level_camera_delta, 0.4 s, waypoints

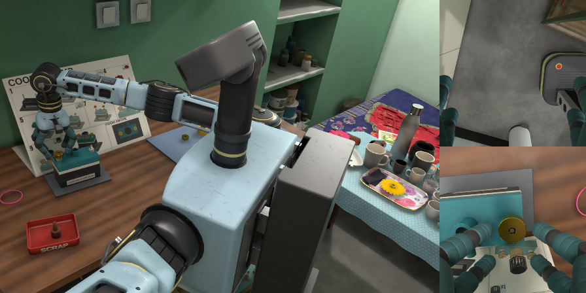R -396 695 973, 0 100 0, -85 0 -53, 36, tips 19 -26 131, 19 26 131, -19 26 131, -19 -26 131. L -400 590 313, 0 100 0, 44 0 90, 112, tips 19 66 131, 19 -66 131, -19 -66 131, -19 66 131. Base. Camera 811, 6 55 84, 99 -11 0

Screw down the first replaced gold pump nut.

R492500489500417500499t500500500i500500500m500500500r500500500 L500500500 B500500500
